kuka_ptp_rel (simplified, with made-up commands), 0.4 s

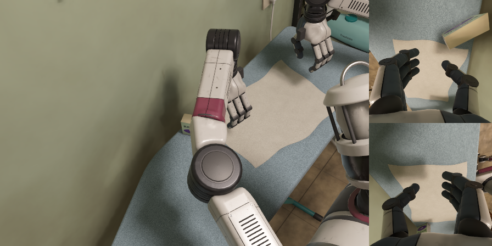R joints 154 69 73 96 -74 -107 -140, 567 -440 988, -3 0 -100, -97 22 3, 47, tips 0 -33 145, 23 32 146, 0 32 146, -23 32 146. L joints 136 -14 93 47 -74 -102 -130, 636 -130 986, -3 1 -100, 97 -22 -3, 47, tips 0 33 145, 23 -32 147, 0 -32 147, -23 -32 147. Torso joints 70. Camera 191 434 1796, 49 -43 -76, -75 -65 -11

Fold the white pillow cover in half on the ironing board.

R: PTP_REL {A1 -0.56, A2 0.44, A3 -0.44, A4 0.64, A5 -0.39, A6 0.96, A7 0.03}
R: GRIP(47.8)
L: PTP_REL {A1 -0.52, A2 0.34, A3 -0.68, A4 1.35, A5 -0.32, A6 0.92, A7 0.53}
L: GRIP(48.0)
